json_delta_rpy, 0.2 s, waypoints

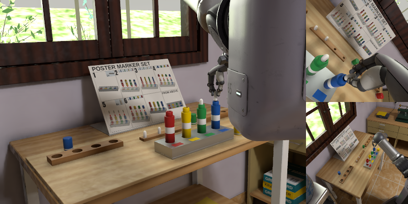R 9 -639 172, 2 -1 -100, 52 -85 2, 4, tips 13 29 104, 20 47 105, 6 45 105, -9 36 47. Base. Camera 231 371 365, 0 -98 -21, -100 1 -4

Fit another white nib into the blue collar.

{"arm": {"position": {"x": -0.6, "y": -1.1, "z": -2.9}, "grip": 0.00, "thumb": {"thumb_x": 1.2, "thumb_y": 8.2, "thumb_z": -2.5}, "index": {"index_x": -1.3, "index_y": -5.7, "index_z": -2.0}, "middle": {"middle_x": -0.5, "middle_y": -3.0, "middle_z": -2.0}, "ring": {"ring_x": 0.0, "ring_y": 0.0, "ring_z": -0.1}}}
